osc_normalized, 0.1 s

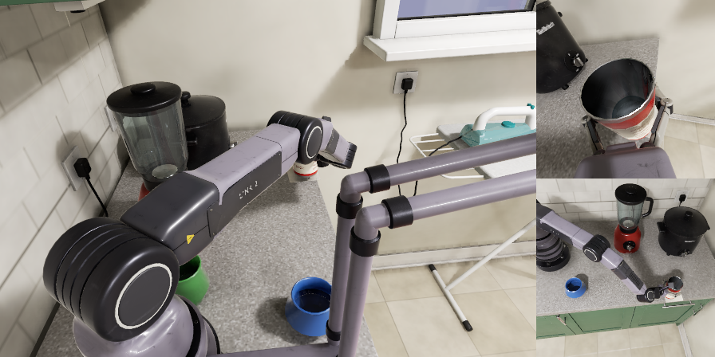R 635 -302 86, 85 33 -42, 36 -93 1, 71. Camera -240 -148 610, 82 -4 -57, -8 -100 -5

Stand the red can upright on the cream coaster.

[0.018, 0.005, -0.036, 0.002, 0.002, -0.021, -0.34]
